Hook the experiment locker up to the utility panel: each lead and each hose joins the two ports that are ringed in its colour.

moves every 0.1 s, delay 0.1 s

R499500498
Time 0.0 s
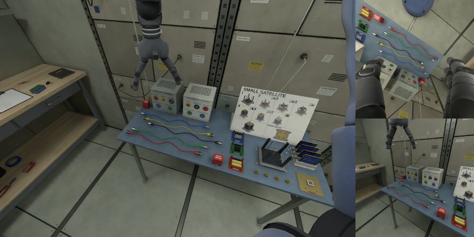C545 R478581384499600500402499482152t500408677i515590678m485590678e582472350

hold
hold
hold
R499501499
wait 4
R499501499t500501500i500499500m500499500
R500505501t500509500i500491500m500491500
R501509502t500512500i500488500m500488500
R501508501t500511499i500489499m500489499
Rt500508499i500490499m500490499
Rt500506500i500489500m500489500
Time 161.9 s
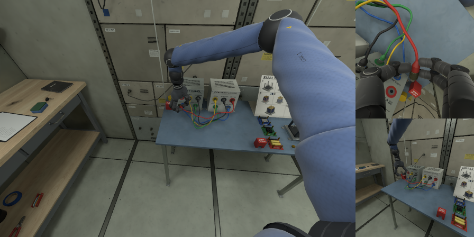C545 R505658436512599509416515449013t500482657i515516659m485519660e580533377

R499501527501518497500e469502504
R500503527501518498500e473510504
R501505526501518498500
R501505521501518497500
R500504513501517497500e476510502
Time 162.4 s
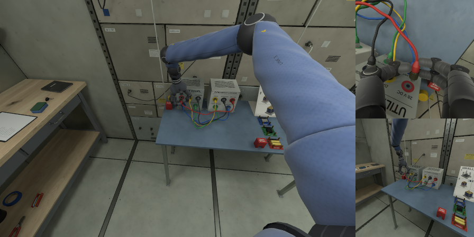C545 R506660451518598504404519480013t500482657i515516659m485519660e563536379

R499501506501510498500e486502500
R500500501501503499500e496500500
Re500500500
hold
hold
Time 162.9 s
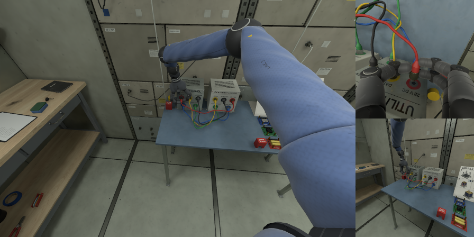C545 R506661455521598502402521496013t500482657i515516659m485519660e556538379

hold
hold
R498501501
R498502503
R498503504
R498503504
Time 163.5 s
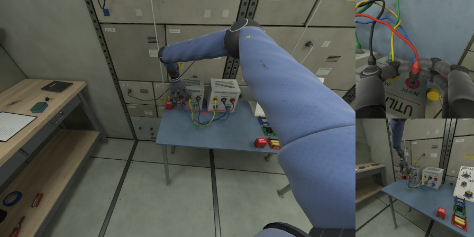C545 R506661456521598502402521495013t500482657i515516659m485519660e555539379

R499503504
R499502504
R499501504
R499501503
R500500503
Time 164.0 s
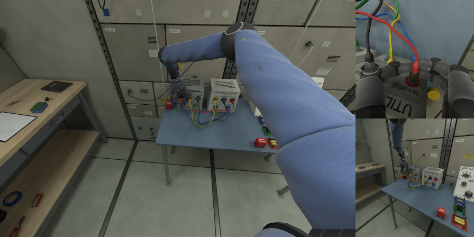C545 R506663459521598501402521495013t500482657i515516659m485519660e552541379

R500499503
hold
hold
R500500503t500512494i500492496m500488494
R500500505t500516492i500488495m500485493
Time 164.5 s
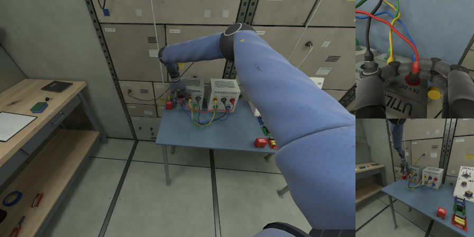C545 R506663460521598502402522495013t500482657i515516659m485519660e552541380

R499499505t500516491i500488494m500484492
R499499506
R500499507t500516491i500488494
R500499508
hold
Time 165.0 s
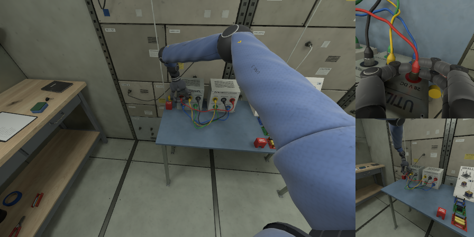C545 R506663463521598502402522495012t500483657i515515659m485519660e550543380

hold
R499500503
R499500501
R499500499500500500500
R499500497
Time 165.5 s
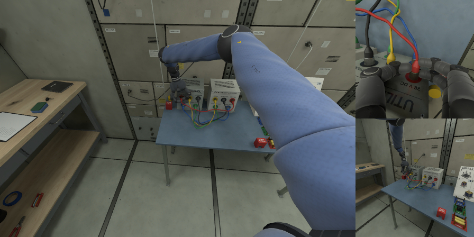C545 R506663463521598502402522495012t500483657i515515659m485519660e550543380

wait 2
R498499498
Rt500511494i500493496m500489495
R499499498t500500498i500502499m500498498
Rt500492501i500508501m500505500
R499499498t500491502i500509501m500506500
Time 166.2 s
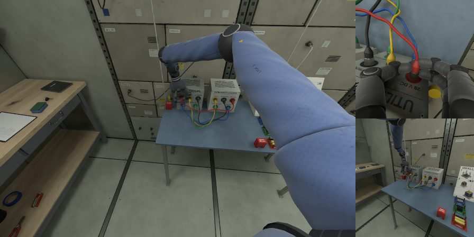C545 R506663462521598502402521495013t500482658i515516659m485519660e551542379

Rt500492502m500506500
Rt500497500m500502500
Rt500500499i500501500
R499495498
R499487496t500501500
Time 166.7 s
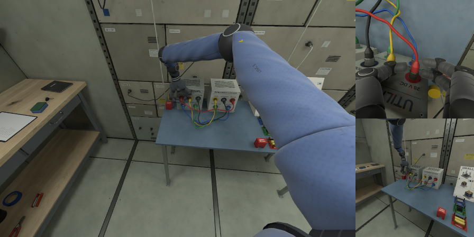C545 R506662462521598502402521495029t500473658i515525660m485525660e551542379

R500480491
R501478484e516477497
R503477478e517467495
R506475473e521466494
R509475469e529471493
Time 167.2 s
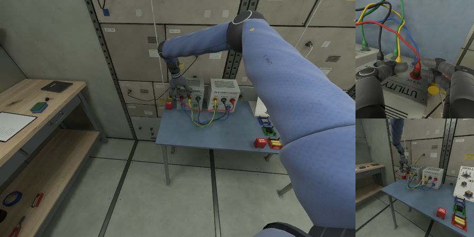C545 R507653456521598503402522495028t500474658i515525660m485525660e557531378

R511477468e531474492
R512478468e526469490
R511480466e525470489
R510481464e527477490
R510483464e528482490
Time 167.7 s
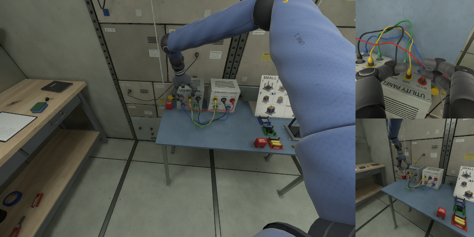C545 R513640439521598503402522495028t500474658i515525660m485525660e571514373

R508485466e526484490
R505488468
R502491474
R500495480e508489494
R499497488e503489495
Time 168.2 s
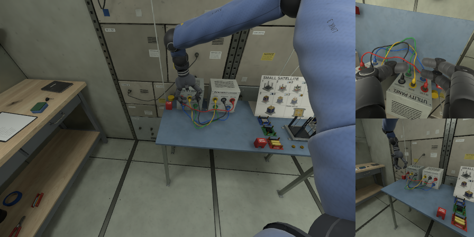C545 R517633423521598503402522495028t500474658i515525660m485525660e583506369

R499499494
hold
hold
R499500499
hold
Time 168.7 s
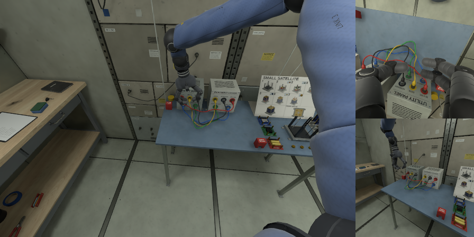C545 R517632420522598502402522495028t500474658i515525660m485525660e583503368

hold
R498499498
hold
hold
hold
hold
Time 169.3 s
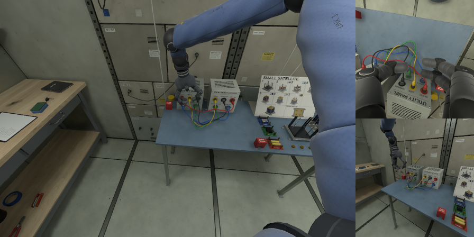C545 R517632419522598502402522495028t500474658i515525660m485525660e583503368

hold
hold
hold
hold
hold
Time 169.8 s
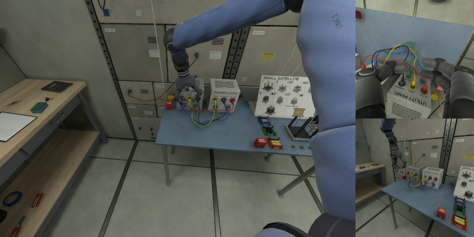C545 R517632419522598502402522495028t500474658i515525660m485525660e583503368

done
